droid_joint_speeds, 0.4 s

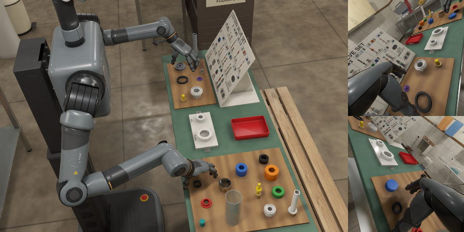R joints -24 34 -13 125 32 -55 -10, 405 -257 45, 0 0 -100, 87 49 0, 96, tips 17 -13 122, 29 106 123, 6 107 125, -18 107 121. L joints -15 46 7 114 65 -65 -31, 454 388 104, -1 -1 -100, -81 58 0, 96, tips 17 13 122, 29 -106 123, 6 -107 125, -18 -107 121. Torso joints 778. Base. Camera 283 -1166 1310, 4 71 -70, 99 -14 -8

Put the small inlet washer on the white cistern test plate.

[0.00, 0.00, 0.00, 0.00, 0.00, 0.00, 0.00, 0.00, 0.000, 0.000, 0.000, 0.000, 0.000, 0.000, 0.000, 0.000, 0.000, 0.000, 0.000, 0.000, 0.15, -0.09, -0.28, -0.32, 0.00, 0.16, -0.33, 0.00, 0.000, 0.000, 0.000, 0.000, 0.000, 0.000, 0.000, 0.000, 0.000, 0.000, 0.000, 0.000, 0.000, 0.000, 0.000, 0.000]
